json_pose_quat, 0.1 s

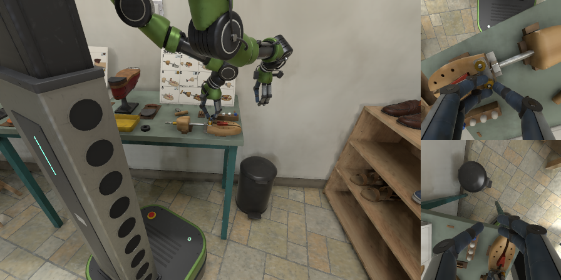R 546 -267 917, 0 -1 -100, -68 -73 1, 23, tips 0 -21 146, 12 19 146, -12 19 146. L 392 -102 859, 0 1 -100, 2 100 1, 3, tips 0 11 145, 12 -13 146, -12 -4 144. Base. Camera -292 -503 1265, 72 42 -56, 52 -86 2
{"right": {"position": [0.546, -0.267, 0.917], "rotation": [0.004, 0.931, -0.364, 0.002], "gripper": 0.023, "thumb": [0.000, -0.021, 0.146], "index": [0.012, 0.019, 0.146], "middle": [-0.012, 0.019, 0.146]}, "left": {"position": [0.392, -0.102, 0.859], "rotation": [0.001, -0.010, -1.000, -0.003], "gripper": 0.003, "thumb": [0.000, 0.011, 0.145], "index": [0.012, -0.013, 0.146], "middle": [-0.012, -0.004, 0.144]}, "base": [0.000, 0.000, 0.000]}

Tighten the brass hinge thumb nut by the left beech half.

{"right": {"thumb": [0.000, -0.020, 0.145]}, "left": {"position": [0.390, -0.102, 0.859], "rotation": [0.001, -0.009, -1.000, -0.002], "gripper": 0.019, "thumb": [0.000, 0.018, 0.145], "index": [0.012, -0.018, 0.146], "middle": [-0.012, -0.020, 0.146]}}
